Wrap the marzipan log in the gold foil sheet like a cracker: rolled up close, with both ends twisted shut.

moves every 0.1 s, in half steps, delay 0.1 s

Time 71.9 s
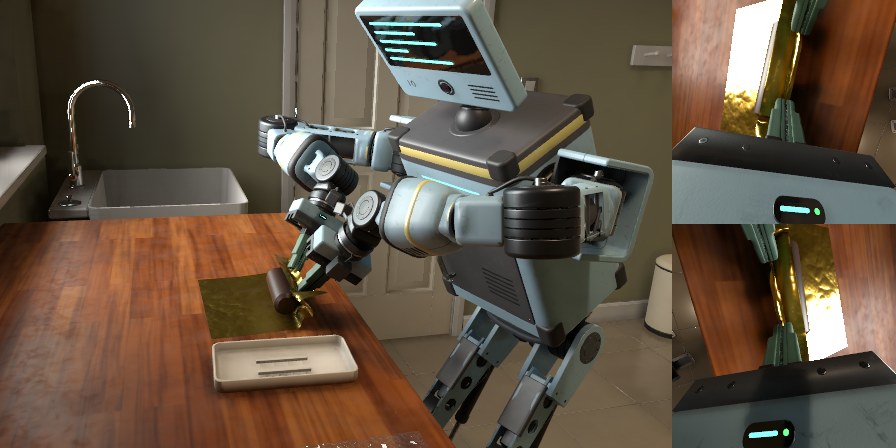C517 R482612547464577447418447478001e466561644 L488613523442576529582554522001e567554450

R504488502503500490500 L506488501503500490500
R504488500501500490500 L506486501503500492500
R506490501503500490500 L506488501503500490500
R504486500503500490500 L502484498501500490500
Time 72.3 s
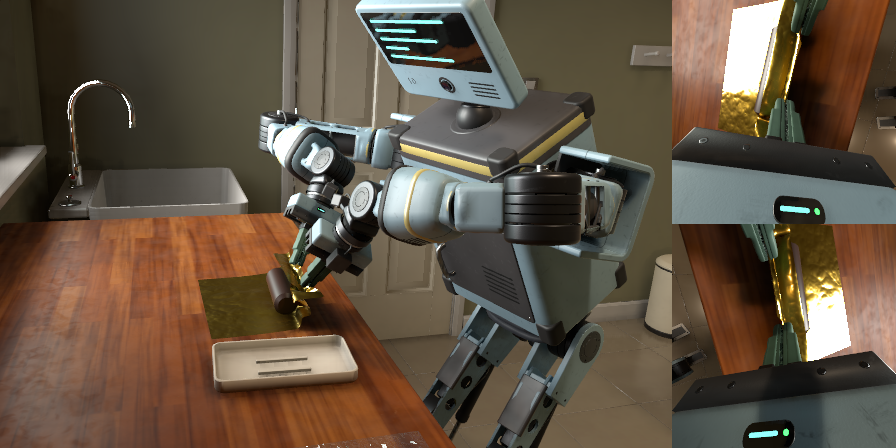C517 R483610547470580448415453477001e466559645 L490610523447579531585547523001e568550450

R504484500503500490500 L502484500501500490500
R504484498503500488500 L504484502503500488500
R502484498503500488500 L506482501503500488500
R502484498503500488500 L506482501503500488500
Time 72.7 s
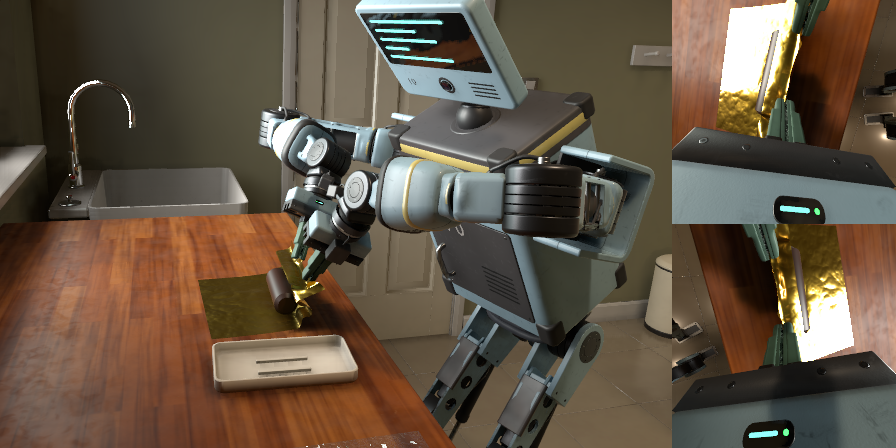C517 R484606547477583450411461476001e466557646 L490606524454583532589540524001e567548451

R504484500503500488500 L504484500503500488500
R504484502503500488500 L504484502503500488500
R504482504503500490500 L504484502503500488500
R504484502503500490500 L502486502503500490500
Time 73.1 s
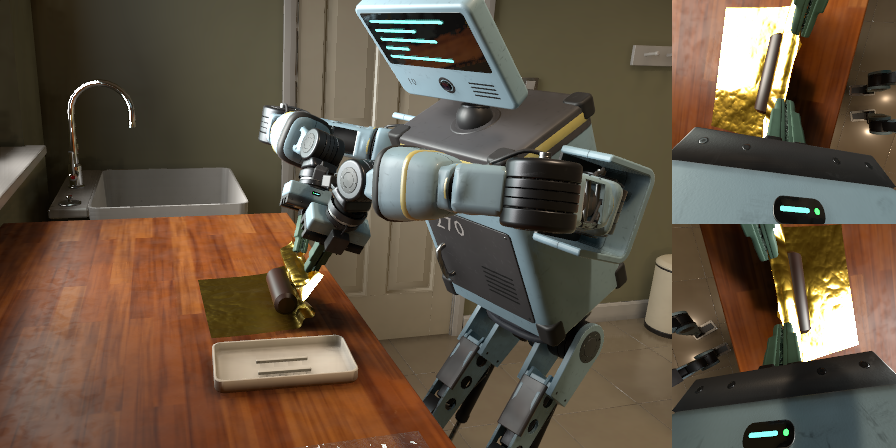C517 R485602547484586452408469475001e467555646 L491602524462586534592531525001e567547452

R502486502501500490500 L502486502503500490500
R502486500501500490500 L502488502503500490500
R502488500503500490500e502488500 L502488502503500490500e496500504
R502490500503500492500 L502488500501500492500e495490508
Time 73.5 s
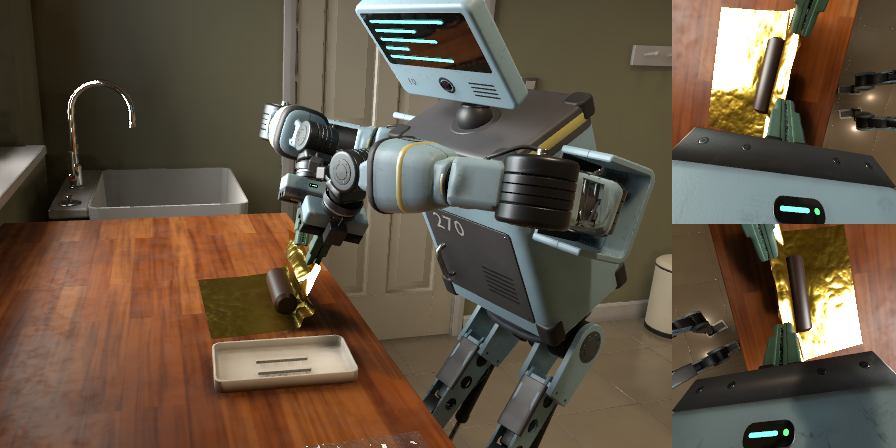C517 R486599548491588453406476475001e467553647 L492600524468588536594524525001e565546453

R502490500503500494500 L502490500501500494500
R500490500501500494500 L500490500501500494500
R500494500501500494500 L500496500503500494500
hold
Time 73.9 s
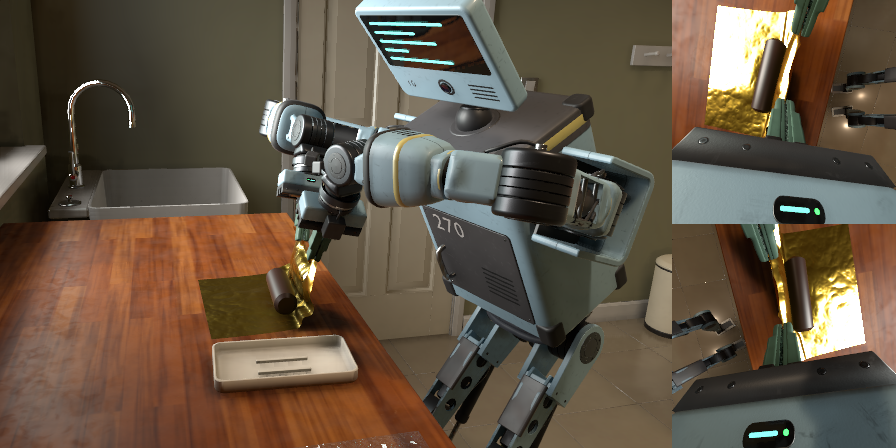C517 R486597548495589454405482475001e467553647 L492597524473589537595519525001e565545454

hold
hold
L500500500
hold
hold
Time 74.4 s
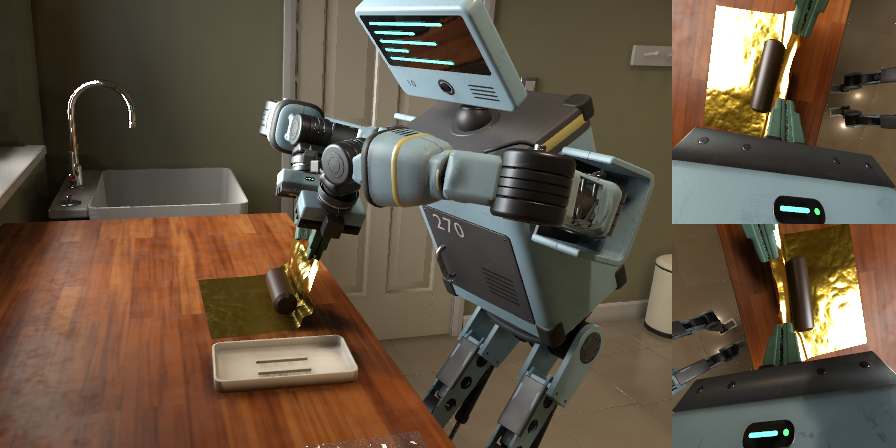C517 R486597548496589455405482475001e467553647 L492597524473589537595518526001e565545454

R498498500 L498498498500500498500
R494498499502500498500 L494498497
R492496499502500496500 L490498497500500496500
R490496499501500494500 L490498497501500494500
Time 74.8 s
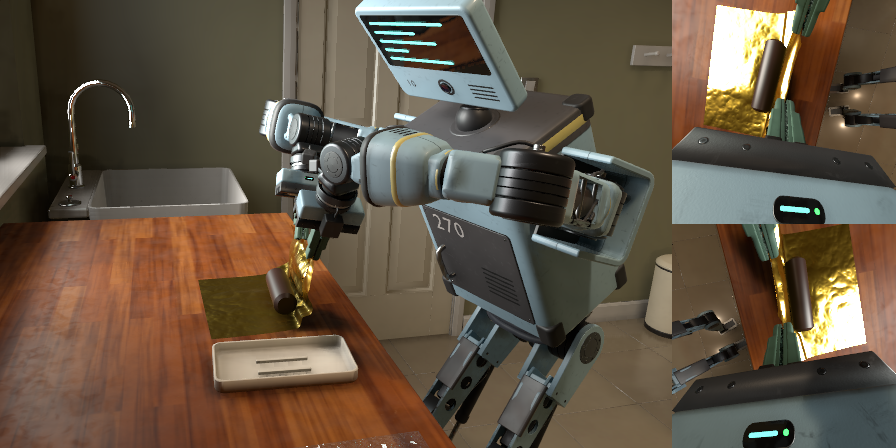C517 R485597547497589455405484474001e467553647 L491597524474589538595517526001e564545454

R490496497501500494500 L490496497501500494500
R488496497503500494500 L490496499503500494500
R488496497503500494500 L488496497503500494500
R487498495501500494500 L487498495501500494500
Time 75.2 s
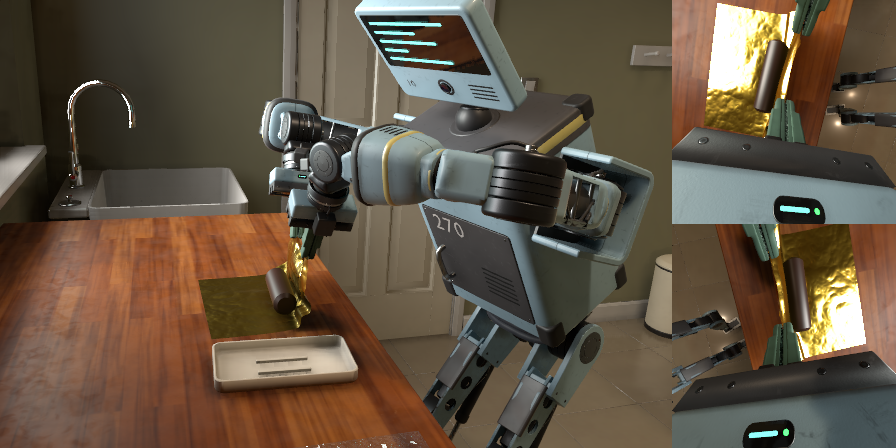C517 R483596547501590456404488474001e467553646 L489596523478590539596512526001e561546456

R486498497501500492500 L484498496501500494500
R486496497503500492500 L484496498503500492500
R484498496503500492500 L486496499503500492500
R485500494501500492500 L487498495503500492500
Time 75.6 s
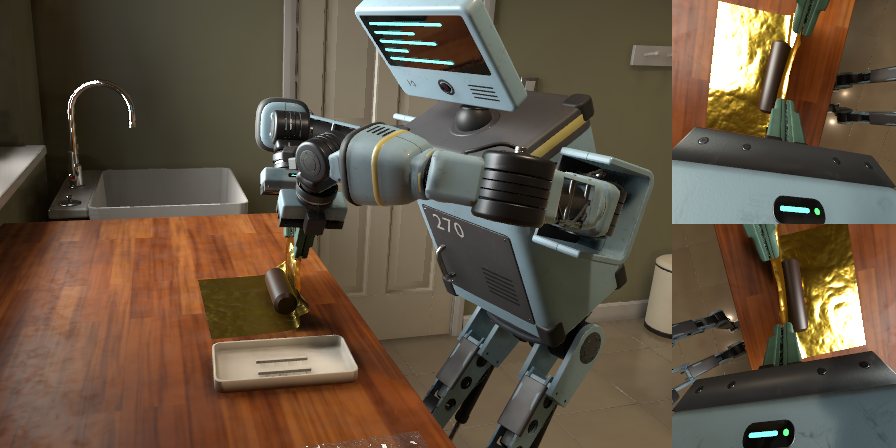C517 R480595546506590458404494474001e467554645 L486595523483590540596506526001e558547458

R485500494501500492500 L485500494503500492500
R483502494503500492500 L483500494501500492500
R481502494503500492500 L481500494501500492500
R479502494503500492500 L479504494501500492500
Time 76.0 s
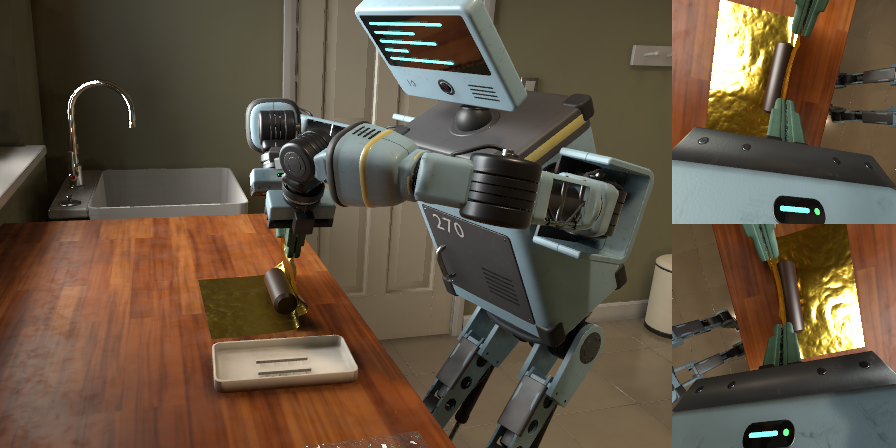C517 R476595545511591459403500474001e466555644 L482595521489590541597500526001e554548462

R478504496503500492500 L479506494503500492500
R478506496501500492500 L478506496503500492500
R479508494501500492500 L478506496501500492500
R481510494503500492500 L478508496501500492500
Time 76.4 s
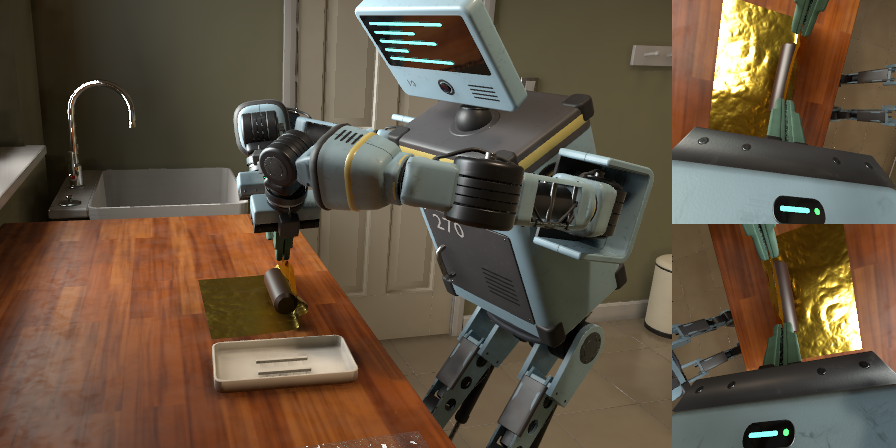C517 R471596544517590460404507474001e465557642 L477596520495590543596494526001e550551466

R482512496503500492500 L480512496503500492500
R480514496503500492500 L481512494503500492500
R482514496501500492500 L483512494501500492500
R484514496501500492500 L485512494501500492500
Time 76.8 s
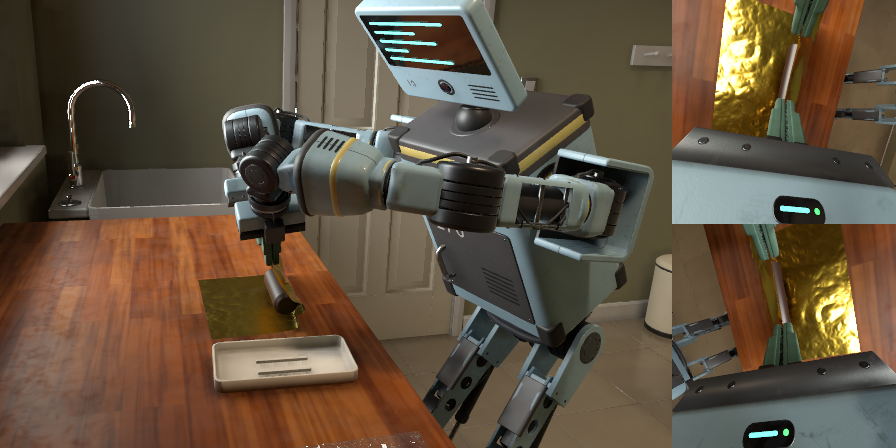C517 R467599542523590462404513474001e465559639 L473599519500589545596487525001e545553471

R485516494503500490500 L485516494503500490500
R485518494503500490500e498504486 L486518497503500490500
R484520496503500492500 L486520497501500492500
R486518497503500492500 L488520499501500492500
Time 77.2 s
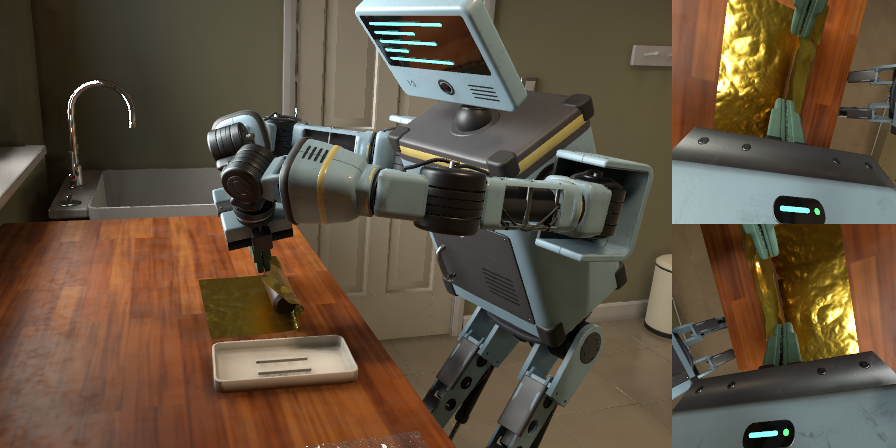C517 R463603541529589464406520474001e464561636 L470602518506588546595480525001e540557477

R488520497503500492500 L488520499503500492500
R488520497503502492500 L488524497503500492500
R494520499503502492500 L492522497501500492500
R498518500501500492500 L498518498501500492500
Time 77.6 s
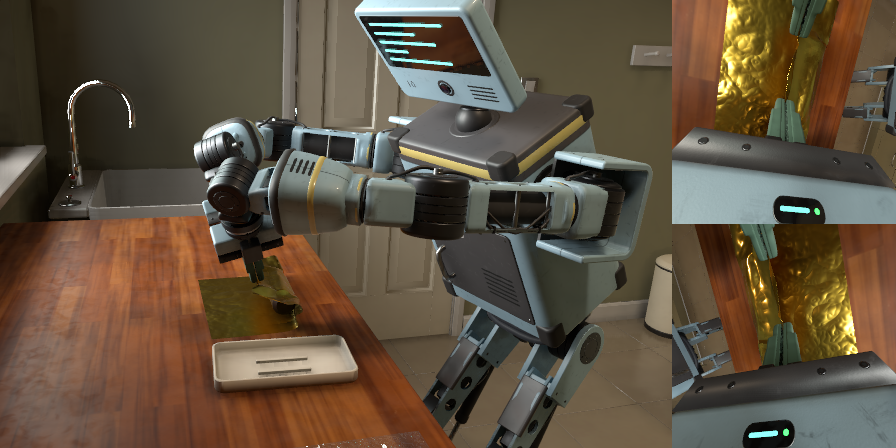C517 R461607541534587465407526475001e464564634 L467607517512587548593474524001e537561484

R502518502501500492500 L500518498501500492500
R502518502503500492500 L500522500503500492500
R502518502503500492500 L500522500503500492500
R502518500503500492500 L502518500501500492500
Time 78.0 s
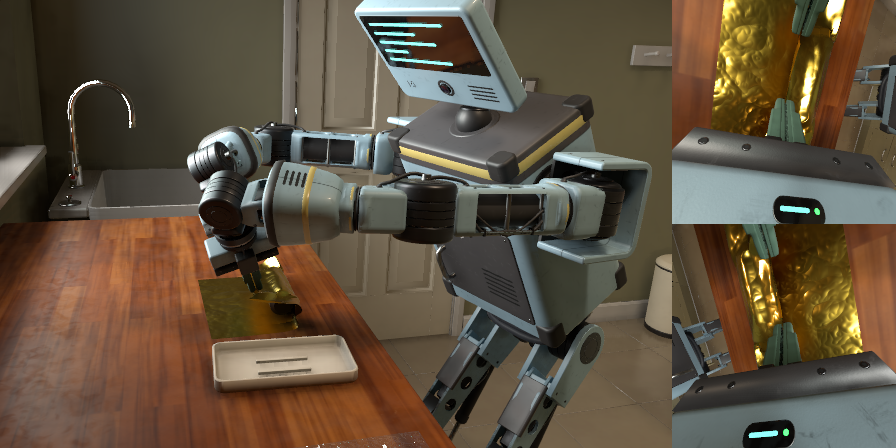C517 R461611541539586467409532476001e464566633 L467611517517585549592468524001e534565489

R504518498503500492500 L504516500501500492500
R504518498501500492500 L506514501501500492500
R504516500501500494500 L506514503501500494500
R504514502501500494500 L506514503501500494500
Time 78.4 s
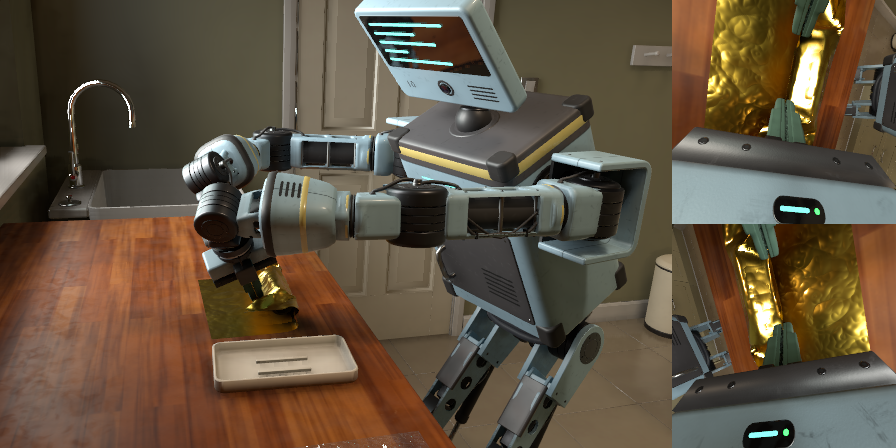C517 R462615541544584468411538476001e464569631 L468615517522584550590462524001e533567493

R506512503503500494500 L506514503503500494500
R506512501 L506514503502500496500
R506510501500500496500 L506512501500500496500
R508508503500500496500 L506510499500500496500
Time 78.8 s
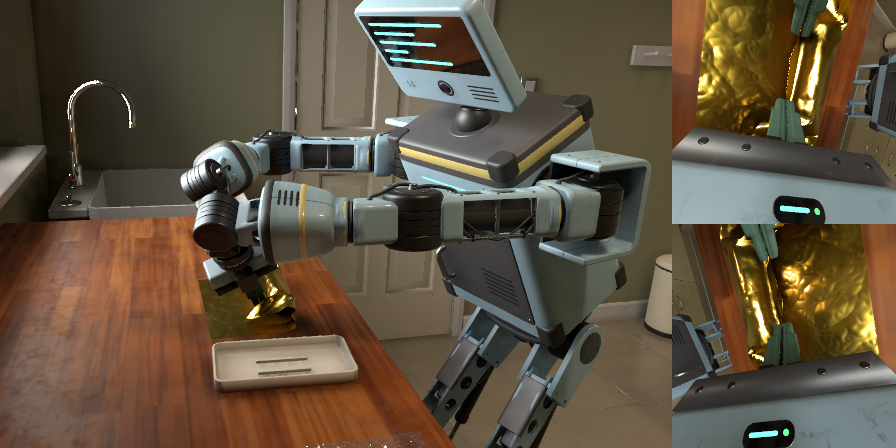C517 R463618541547583469412541477001e464571631 L469618518525582551588459523001e532569495

R506506503 L506508503500500496500
R506506503500500498500 L506504503
R506504503 L504504500500500498500
R504502500500500498500 L504504500
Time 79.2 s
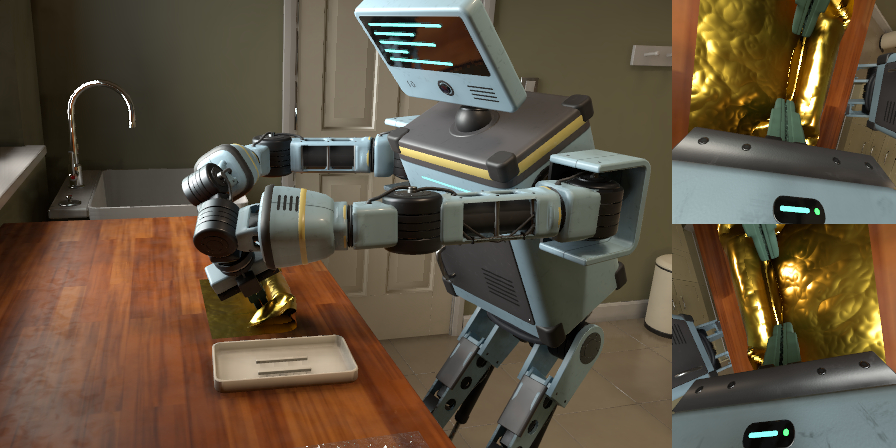C517 R464619542549582469413543477001e464572632 L470619518527582551587457523001e532570495

R502502502
R502504500 L502500500
R502502500 L504500500
R504502500
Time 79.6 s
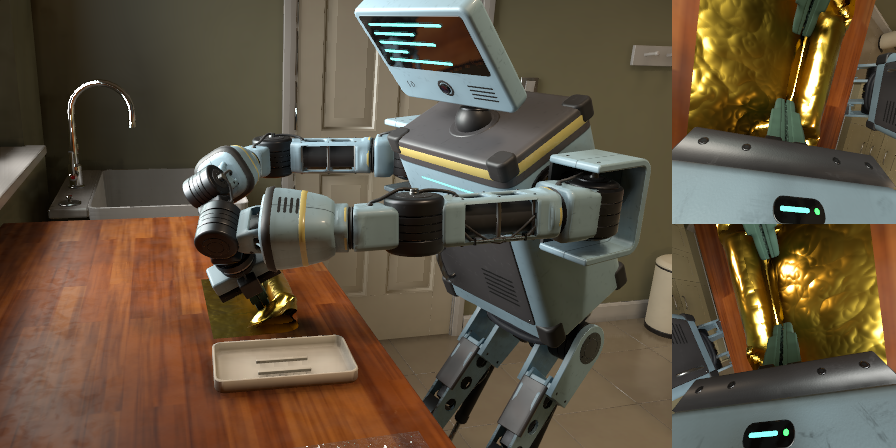C517 R465620542549581469413544477001e464572632 L471619518527581551587457523001e533570493

hold
hold
hold
hold
R500500500500500500515 L500500500500500500514
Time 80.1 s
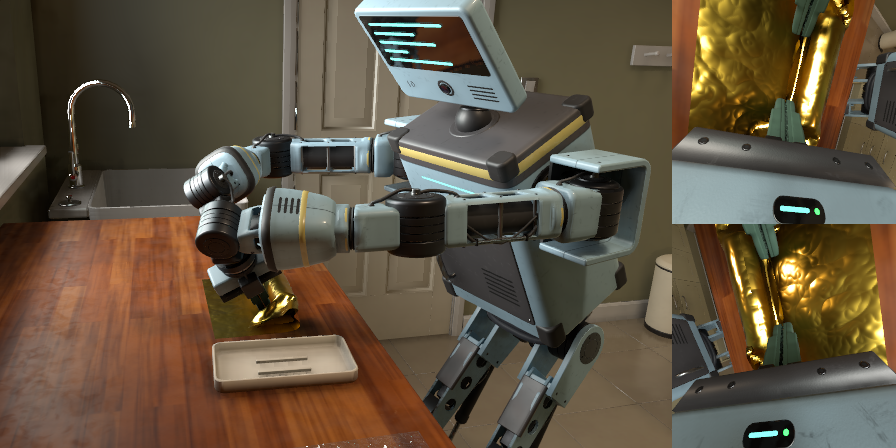C517 R465620542549581469413544477001e464572632 L471619518527581551587457523001e533570492

R500500500500500500508 L500500500500500500508
hold
R498500500
L498498500
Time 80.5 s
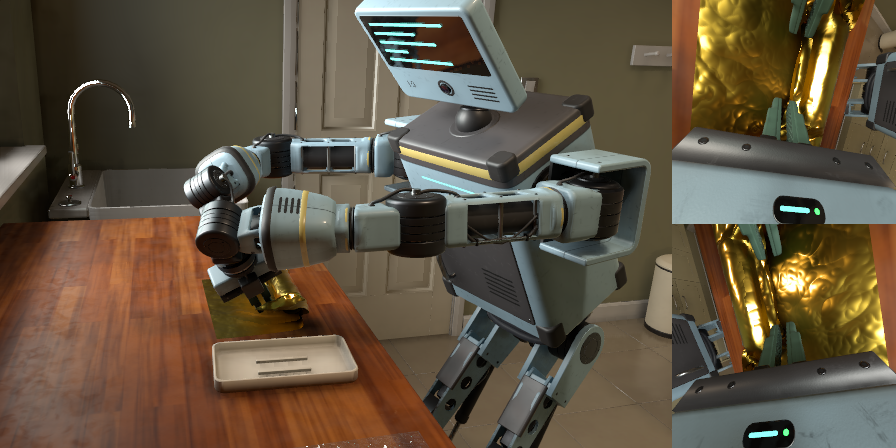C517 R465620542549581469413544477009e464572632 L471620518527581551587457523009e533570492

R498496498 L496496500
R496492498500500502500 L494492499500500502500
R492486497499500506500 L492488497499500506500
R490482497499500508500 L490482497497500508500
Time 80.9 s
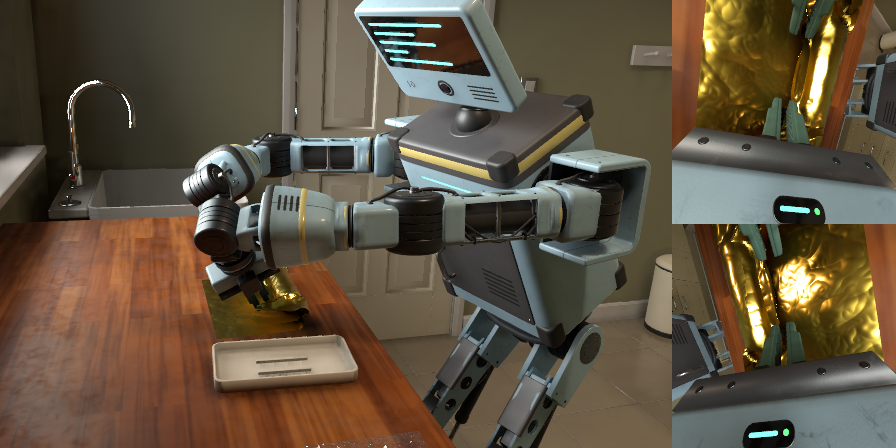C517 R464618542548582469412542477009e464571632 L470618518525582551588458523009e533569493

R490476497497500508500 L490476497497500508500
R490474497497500510500 L490472499497500512500
R492474499496500518500 L494474497496500516500
R498478500496500522500 L500476498496500520500e529466439
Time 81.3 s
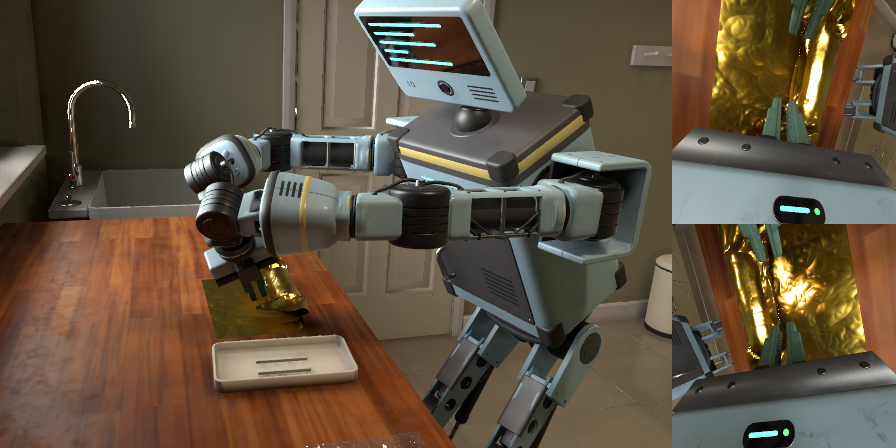C517 R462613541540586467409533476009e464567633 L468612518518585549591467524009e535565487

R504480500494500519500 L504480498496500522500
R506484501494498517500 L506482501494500519500
R504486502497500514500 L508486503497500514500
R504490502497500510500 L506490501499500510500
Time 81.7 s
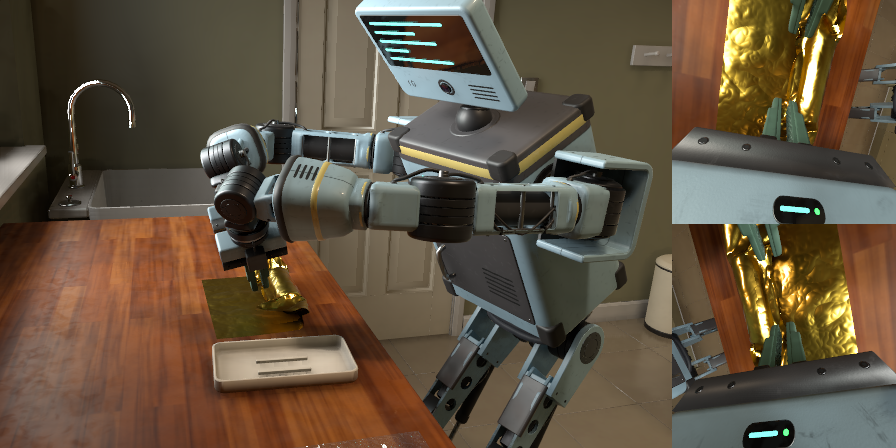C517 R463609541528589464405520474009e464564637 L469608518506589546595481525009e541559476

R502496500 L504496500
R502498500500500502500 L502498500500500502500
R500500500
hold
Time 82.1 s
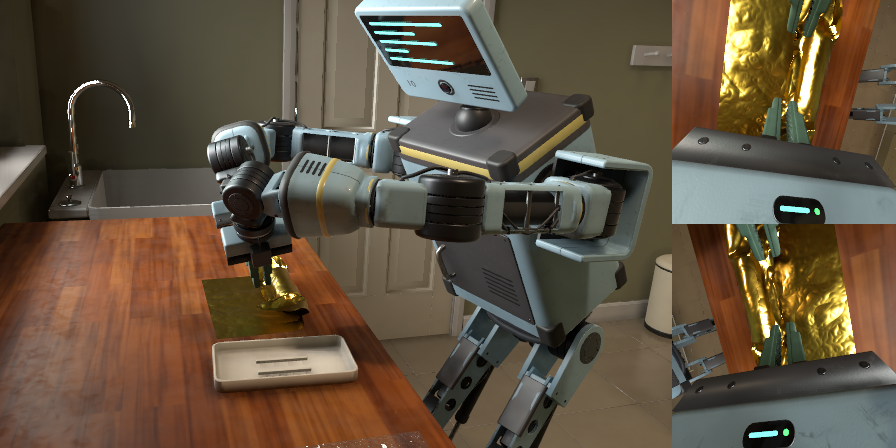C517 R463608541526589463405517474009e464563638 L470608518503589545595483525009e542558474

hold
R506498501500500504540e501490506 L504498502498500504540
R514496501497500510540 L510496505497500510540
R520492502494500515540 L518494504496500516540
R522494504496500520533 L522496504496500520537
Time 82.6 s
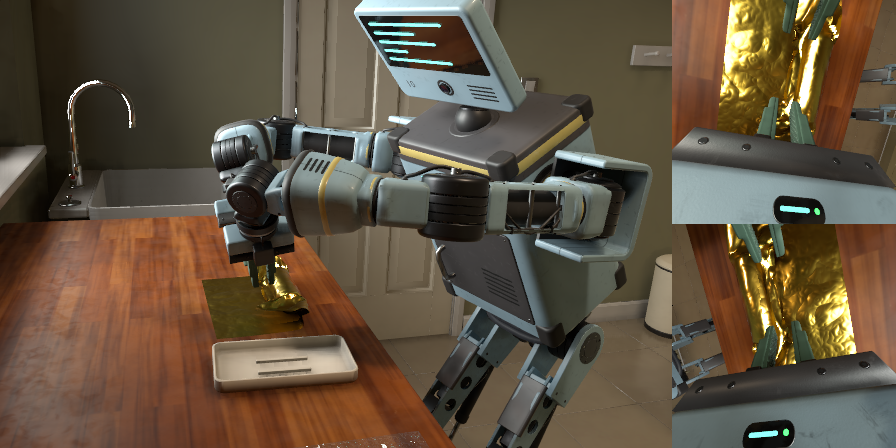C517 R465608542521590462404512474036e465562640 L471607519499590544596489525032e546556469

R522496504496500522500 L522498504494500521500
R522498504493500523500 L522498504493500523500
R522496504491500525500 L521496506493500525500
R522496504493500525500 L519496508493500525500
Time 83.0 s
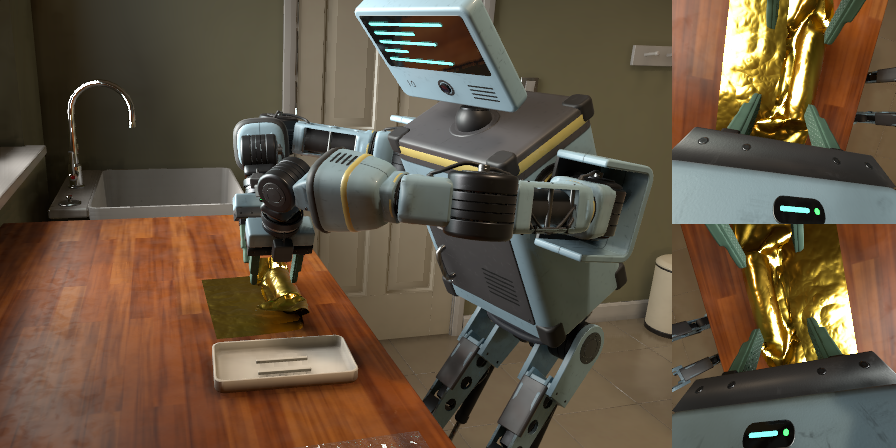C517 R470607543506590457404494474062e466559644 L476607520483590540596507526062e554553461

R520498504493500527500 L517498506493500527500
R516500502493500527500 L516502502493500525500
R514506501493500525500 L514504501493500525500e528482481
R512510503493500525500 L512506503493500525500
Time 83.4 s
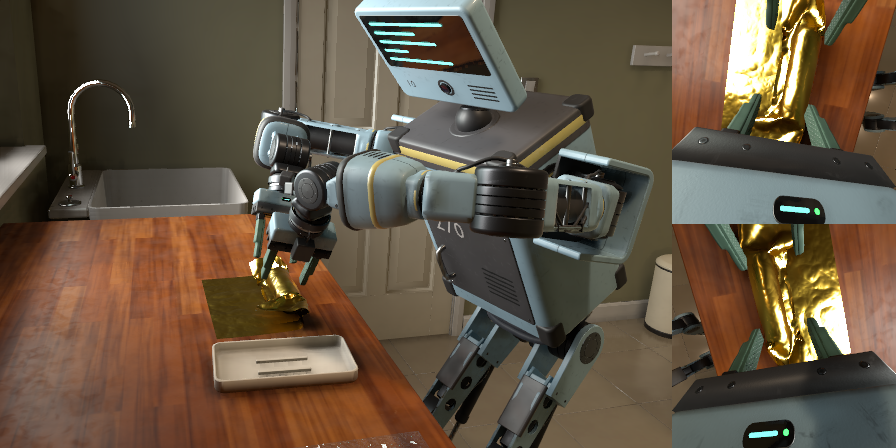C517 R474607543487587453407473475062e466558645 L480607521465587535593528525062e561549456

R510512503493500525500 L510510503493500525500
R506514503493500523500e500500498 L508514501495500524500
R506514501494500519500 L506516501496500520500
R506512501496500518500 L504516500496500518500
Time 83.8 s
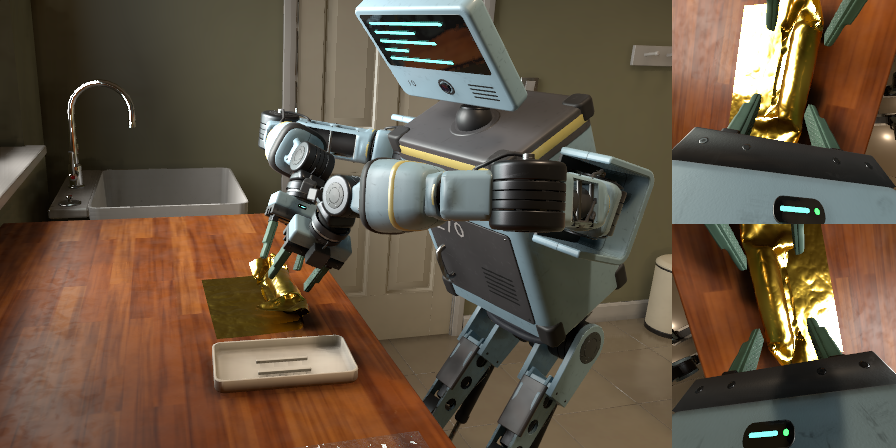C517 R476609544471580448414455477062e466559645 L482609521449580531586546523062e565548453

R502514502496500516500 L504516500497500514500
R498508500497500512500 L502510500497500512500
R500506500499500506500 L500506502497500508500
hold
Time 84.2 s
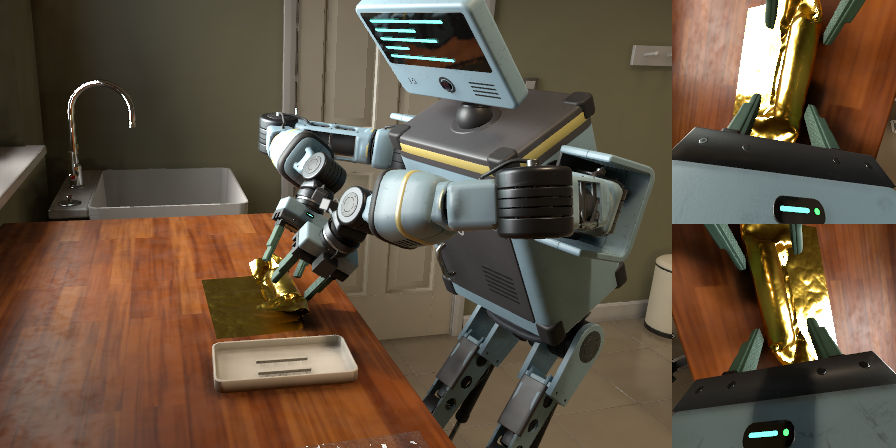C517 R476611544464576446419446478062e466561644 L483612521441576529581555521062e565550452

hold
hold
R502504500500500500495 L502502498500500500495
R504506502 L502504498
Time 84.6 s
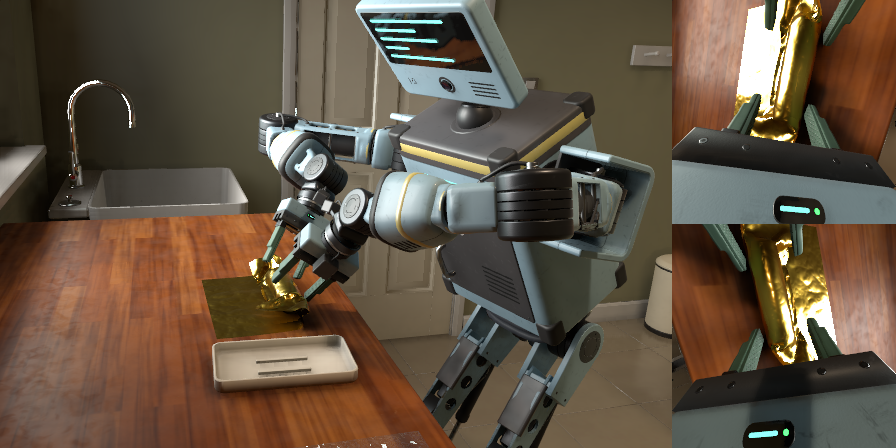C517 R476612544463576446419445478061e466561644 L482612521441575529581555521059e566551452

R502508502 L502508498
R500510502 L502512500
R498512500 L500512500
R496512500 L496512500
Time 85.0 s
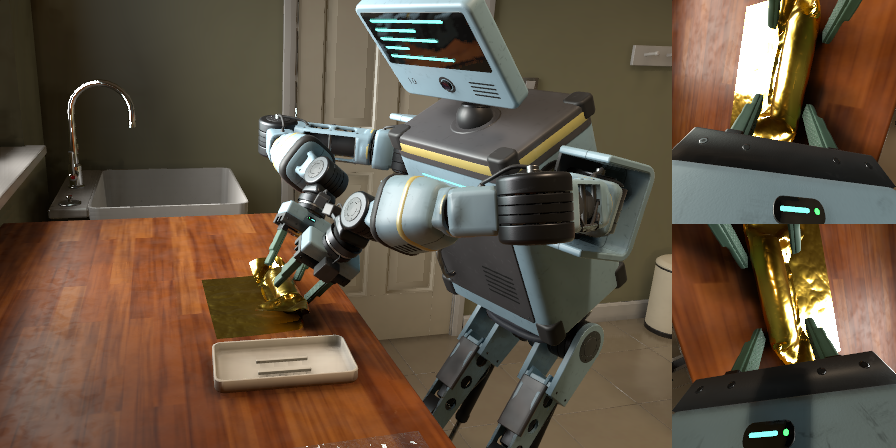C517 R477614544463576446419445478057e465562644 L483614521441575529581555521057e565552451

R494510499 L494510499
R494508499 L494508499
R496504500
hold
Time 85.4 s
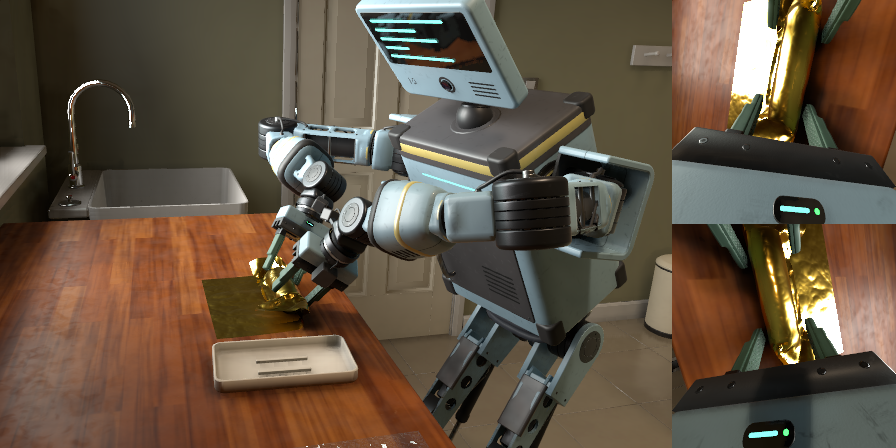C517 R476616544463576446419445478057e466564644 L482616521441575529581555521057e565553452

hold
R500500500500500500497 L500500500500500500497
R502500500
R502502500500500500497 L502502502500500500497
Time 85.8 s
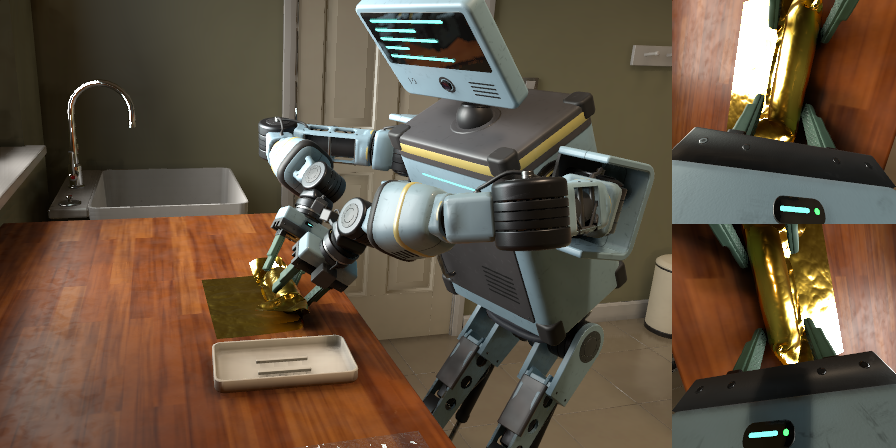C517 R476616544463576446419445478054e466564644 L482616521441575529581555521054e565553452

R504502500
R502500500500500500497 L502502500500500500497
L500500500
R500500500500500500497 L500500500500500500497
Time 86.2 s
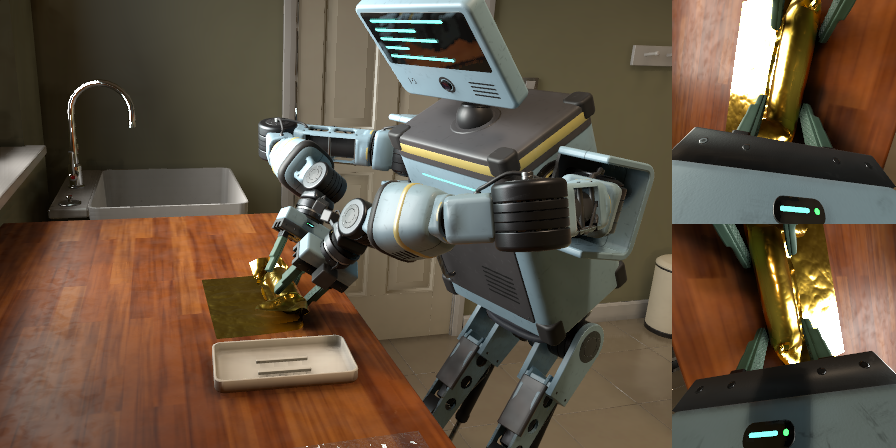C517 R476616544463576446419445478048e465564644 L482617521441575529581555521047e565554452

R500500500500500498500 L500500500500500498500
R500502500501500494497 L500500500501500494497
R500500500503500488500 L500500500503500488500
R500500500506500483500 L500500500506500483500
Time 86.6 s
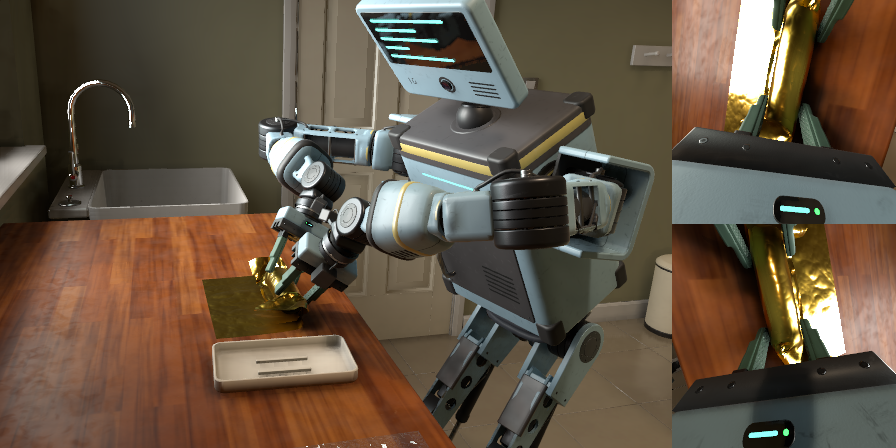C517 R476616544467578447417449478045e466563645 L482616521444578529583551522045e564552452

R500500500506500479500 L498498500506500479500
R500502500507500475500 L500500500507500475500
R500502500507500473500e502488502 L500500500507500473500
R500502500507500471500 L500500498507500471500
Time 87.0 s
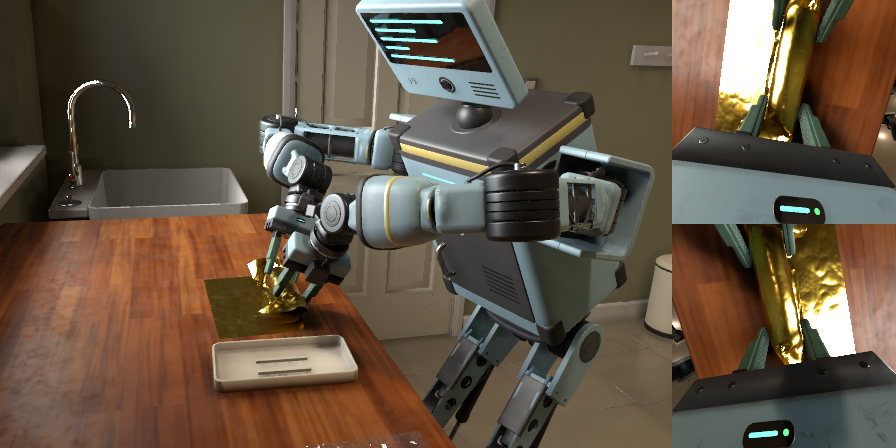C517 R476616544482585451409466476045e466561645 L482616521460585534591533524045e561551455

R500502500509500469500 L498500498507498469500
R500502500510500467500 L498500500510498467500
R500500502510500465500 L498500500510500465500
R500500500510500465500 L498498500510500465500
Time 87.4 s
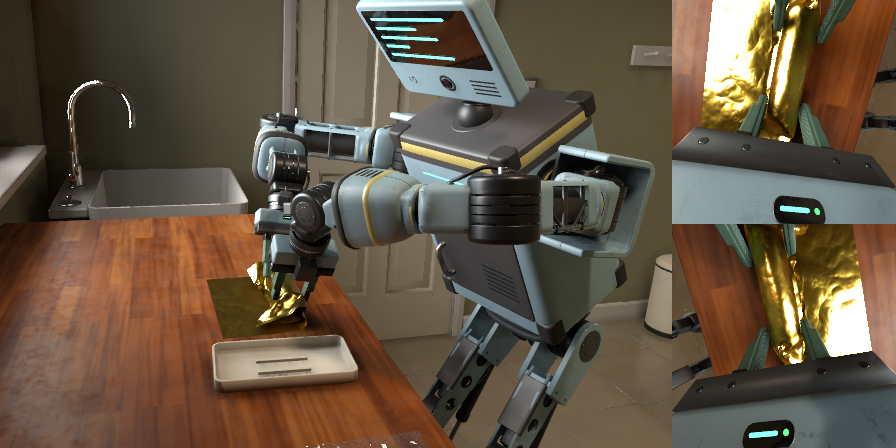C517 R476616544504590457404492474045e466561645 L482616521482590540596508525045e556555459

R500500500510500465500 L498498500510500465500
R500500500510500465500 L498500500508500465500
R500502500510500465500 L500502500508500465500
R498502500510500465500 L500500500510500467500
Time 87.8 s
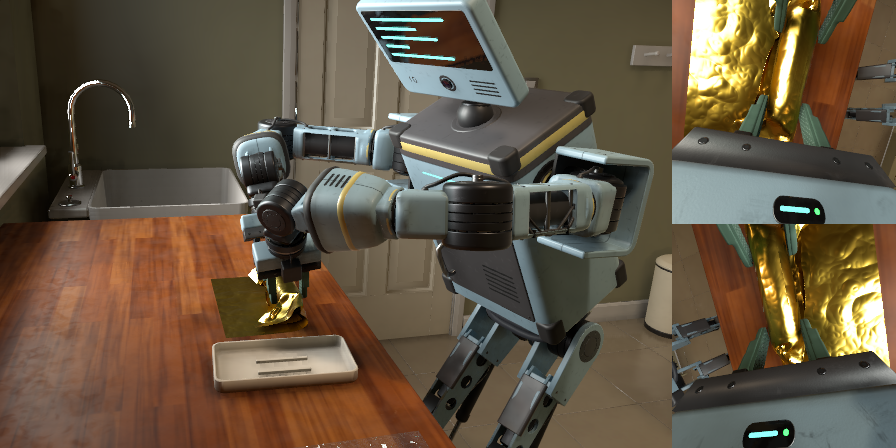C517 R476616544528589464405520475045e465564641 L482616521507589546595480525045e548559466

R498502498508500467500 L500500502509500469500
R500500498507500471500 L500502502507500471500
R500500500507500473497e496508477 L500502502507500471500
R500502500507500475500 L502502502507500473500
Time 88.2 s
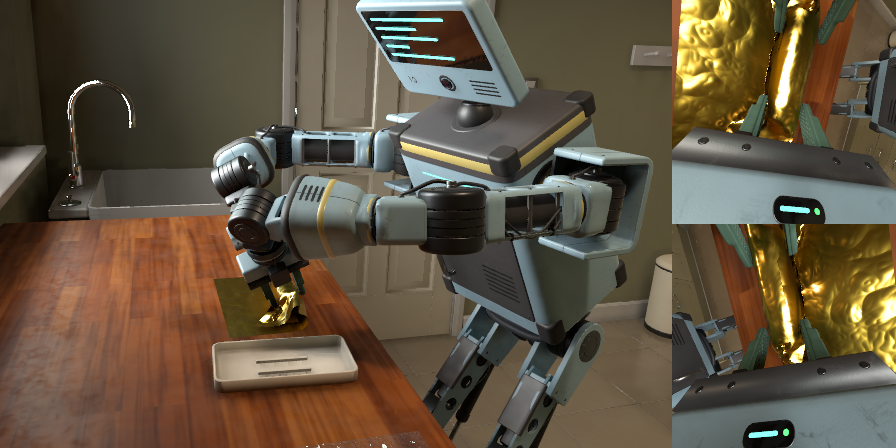C517 R476616544549581469413543476044e464568637 L482616521526582552587457523045e541564475

R500502500506500479500 L502502500507500477500
R500502500506500483500 L502502500504500482500
R500502500503500486500 L502502500503500486500
R500500500503500492500 L502502500501502492500
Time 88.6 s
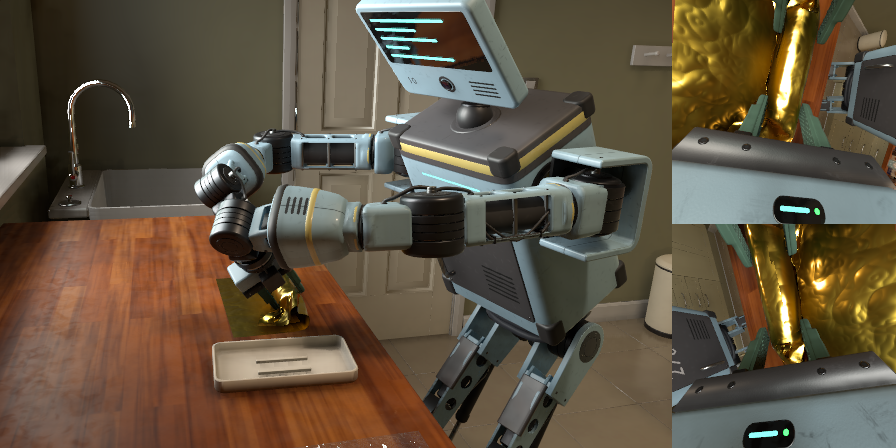C517 R476616544560575472420556478044e464570633 L482616521537575555580444521045e537567483

hold
hold
L500502500500500500500
hold
hold
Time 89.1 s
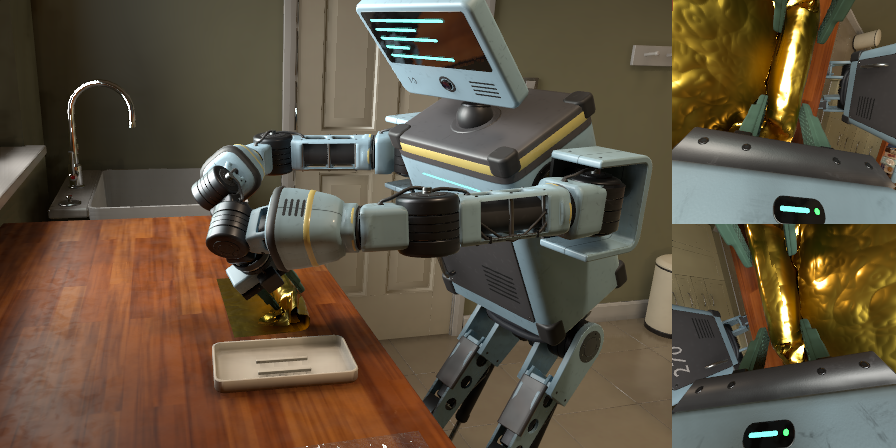C517 R476616544561574473421557478044e464570633 L482616521539574555580443521045e536568484

R498498500500500502515 L498500500500500502514
R498496500499500506500 L498496498499500506500
R498494500497500508500 L496494498497500508500
R498494498497500508500 L496496500497500508500
R496494498497500512500 L496494502497500512500
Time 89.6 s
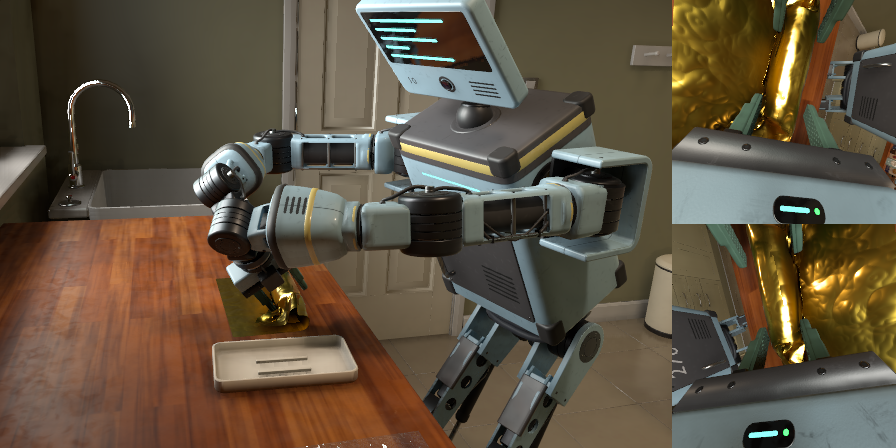C517 R475615544558577472418553478044e464569634 L481615521536576554582447522059e537566482

R496494500496500516500 L496492500496500516500e515476471
R500494500494500519500 L498494498496500522500
R502496500493500525500 L500494500493500525500
R502496500493500529500 L502494500493500527500
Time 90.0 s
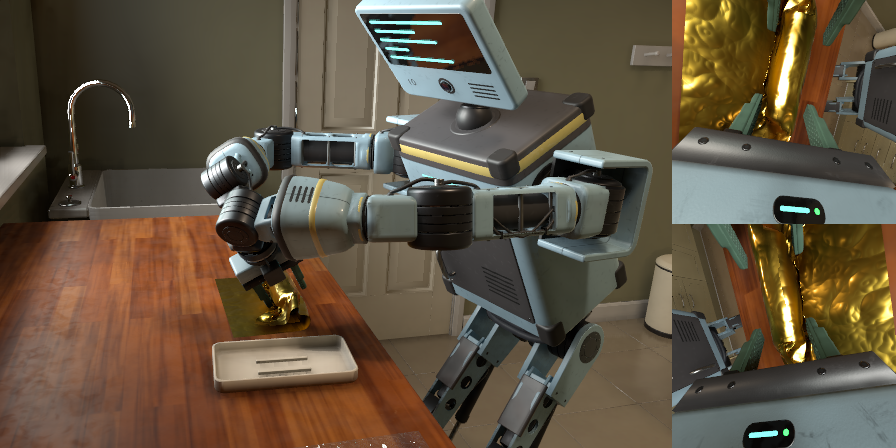C517 R475614544547582469412541476059e464566637 L481614521525582551588459523059e542561474

R502496500491500529500e504476521 L504498500493500529500
R502498502491500531500 L504498498493500531500
R504496500493500531500 L506496501490498533500
R506498501493500531500 L504496500490498533500
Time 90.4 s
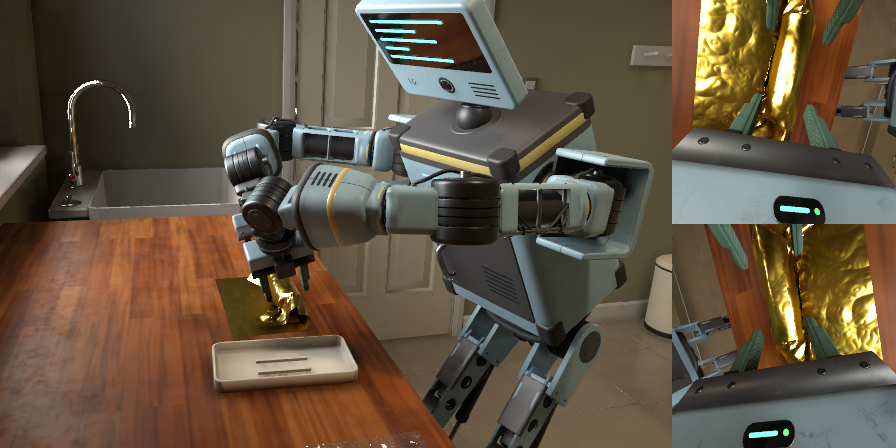C517 R475613544527589463405518474059e465562642 L482614521505589546595482525059e550556465

R504500500490500533500 L502496500492500533500
R504502502490500533500 L502500498493500531500
R504500504493500531500 L502502498491500531500
R504502502493500531500 L504502500491500531500
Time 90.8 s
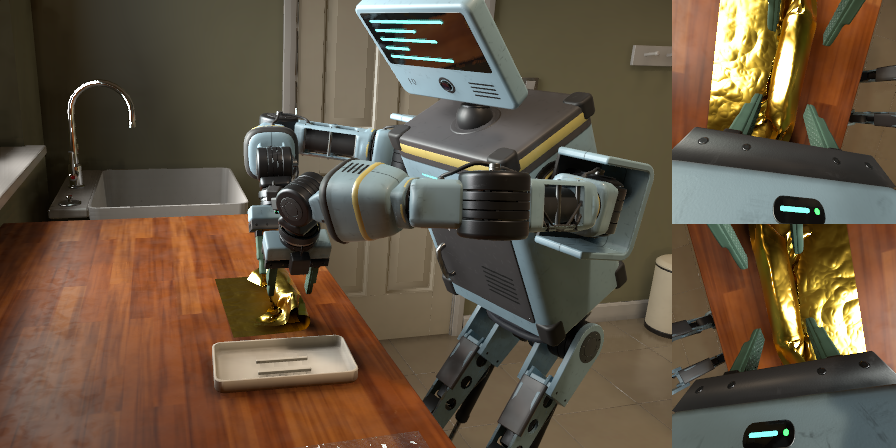C517 R476613544505590457404492474059e466559645 L482613521482590539596508526059e557552458

R502502498491500531500 L504502500493500531500
R502504500491500529500e502492502 L504506500493500529500e522480486
R502504500493500527500 L502504502493500527500
R500504500493500527500 L500504502493500527500
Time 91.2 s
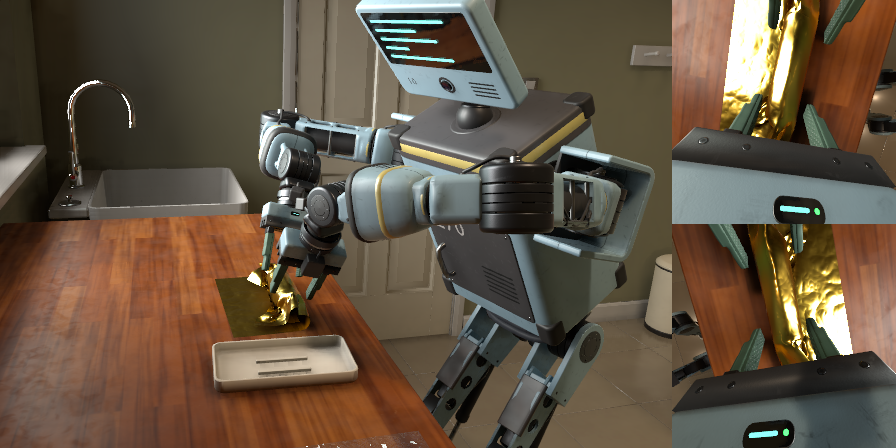C517 R477614544484586452408469475059e466558645 L483614521462586534592531525059e562547455

R498506500493500525500 L498504500493500525500
R496504500494500519500 L496504500494500519500
R496506500496500516500 L496504500496500516500
R496506498497500512500 L496504500497500512500
